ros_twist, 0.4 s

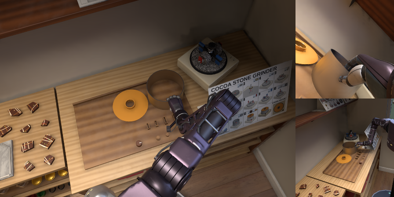R 330 -482 94, 50 -28 -82, 71 -41 57, 3, tips 13 34 105, 17 53 105, 3 46 106, -11 50 102, -23 59 92. Base. Camera 0 -57 1156, 36 -31 -88, -74 -67 -7

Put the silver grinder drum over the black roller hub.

twist: {linear: {x: 0.001, y: 0.000, z: 0.006}, angular: {x: 0.00, y: 0.00, z: 0.00}}
gripper: {position: 0.000}
thumb: {thumb_x: 0.010, thumb_y: 0.068, thumb_z: -0.042}
index: {index_x: -0.002, index_y: -0.042, index_z: -0.016}
middle: {middle_x: 0.002, middle_y: -0.023, middle_z: -0.012}
ring: {ring_x: 0.002, ring_y: -0.010, ring_z: -0.003}
little: {little_x: 0.001, little_y: -0.005, little_z: -0.002}
cmd_vel: {linear: {x: 0.000, y: 0.000}, angular: {z: 0.000}}
